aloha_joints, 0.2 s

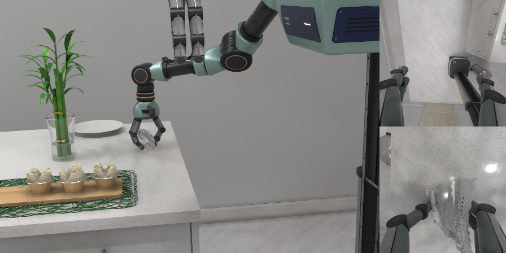R joints 17 42 56 42 -80 -39, 449 -590 926, 2 0 -100, 96 29 2, 30, tips 0 -24 144, 12 22 145, -12 22 145. L joints -6 142 118 -43 63 -71, 411 361 1341, 0 0 -100, 0 -100 0, 126, tips 0 75 145, 12 -74 147, -12 -74 147. Torso joints 903. Camera 485 1097 1415, -10 -96 -25, -99 12 -4
[-0.107, 2.480, 2.051, -0.758, 1.096, -1.245, 1.00, 0.000, 0.075, 0.145, 0.012, -0.074, 0.147, -0.012, -0.074, 0.147, 0.288, 0.741, 0.975, 0.726, -1.392, -0.685, 0.23, 0.000, -0.024, 0.144, 0.012, 0.022, 0.145, -0.012, 0.022, 0.145, 0.903]

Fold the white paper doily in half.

[-0.107, 2.483, 2.051, -0.755, 1.095, -1.246, 1.00, 0.000, 0.075, 0.145, 0.012, -0.074, 0.147, -0.012, -0.074, 0.147, 0.261, 0.744, 1.006, 0.720, -1.370, -0.665, 0.24, 0.000, -0.025, 0.145, 0.012, 0.023, 0.145, -0.012, 0.022, 0.146, 0.903]
